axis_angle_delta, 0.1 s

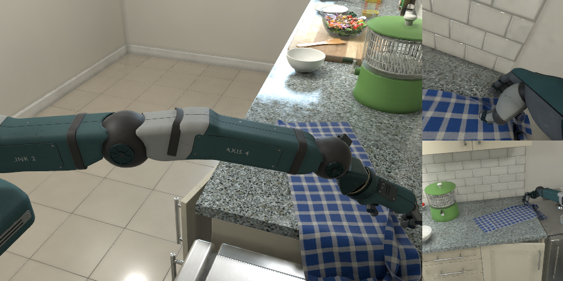R 373 -798 953, 41 -15 -90, -12 -99 11, 44, tips 15 18 124, 21 76 125, 4 76 125. Camera -310 -640 1523, 79 27 -55, 33 -94 1

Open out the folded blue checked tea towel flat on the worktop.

position: 0.2 -0.2 -1.6; rotation: -0.34 -0.74 -0.58 0.9; gripper: 4.4; thumb: 0.0 0.0 0.0; index: 0.0 0.0 0.0; middle: 0.0 0.0 0.0
